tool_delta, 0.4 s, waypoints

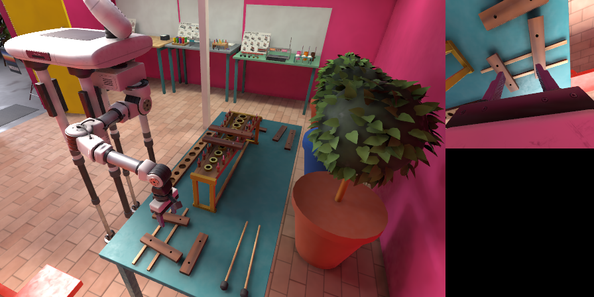R -211 783 626, 1 100 0, -47 1 -88, 64. Base. Camera 933, 1 58 82, 100 -1 0

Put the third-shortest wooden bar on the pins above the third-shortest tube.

R498565587499500502500 B500500500
